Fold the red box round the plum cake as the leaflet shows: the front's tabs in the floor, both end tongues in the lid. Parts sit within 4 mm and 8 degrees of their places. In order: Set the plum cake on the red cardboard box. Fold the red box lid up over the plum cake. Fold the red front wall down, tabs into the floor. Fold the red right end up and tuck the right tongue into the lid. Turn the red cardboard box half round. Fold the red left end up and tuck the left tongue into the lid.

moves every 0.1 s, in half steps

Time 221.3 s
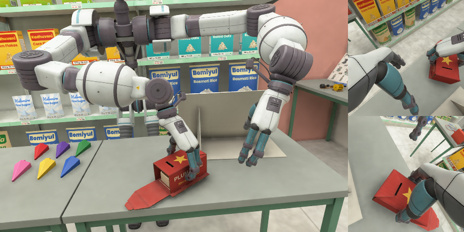C520 R500600403486597518558523422089t521502654i530611655m505611655e380521436 L550578396475588540531468590119t521514652i530370653m506369655e595488502

R496500500499536502500e509500500
R496498500499534502500
R495498497499534502500
R495500497500536500500
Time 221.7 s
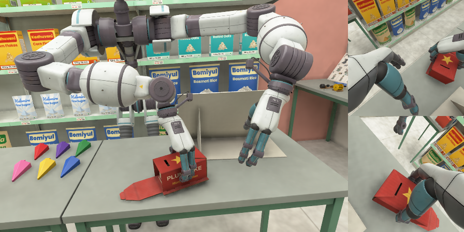C520 R499601403491597521534523409089t521502654i530611655m505611655e381522436 L550578396475588540531468590119t521514652i530370653m506369655e595488502

R495498497500536500500e513504500
R496498500499536502500
R496498500499534502500
R497498501500534500500
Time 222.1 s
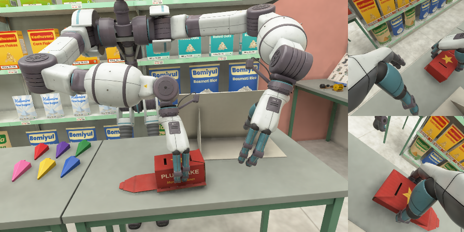C520 R498601403497597523509523403089t521502654i530610655m505611655e384524437 L550578396475588540531468590119t521514652i530370653m506369655e595488502

R497500501500532500500
R497504501499528502500e517504502
R496504500499522502500
R496502500499516502500
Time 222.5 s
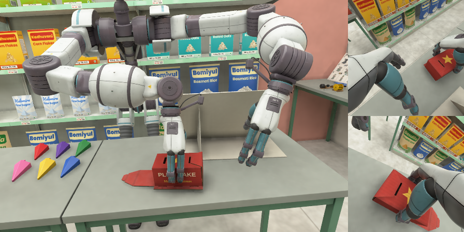C520 R497601403502597523488523403089t521502654i530610655m505611655e386526437 L550578395475588540531468590119t521514652i530370653m506369655e595488503

R497502501500512500500
R498500499500508500500
hold
hold
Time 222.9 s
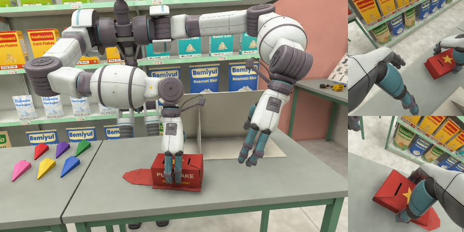C520 R497602403503597523481523404088t521502654i530610655m505611655e387527438 L550578396475588540531468590119t521514652i530370653m506369655e595488502

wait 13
Rt501513501
hold
hold
hold
hold
hold
hold
hold
hold
hold
hold
R502498501499500502500
R502500501498500504500
R503500504498500504500
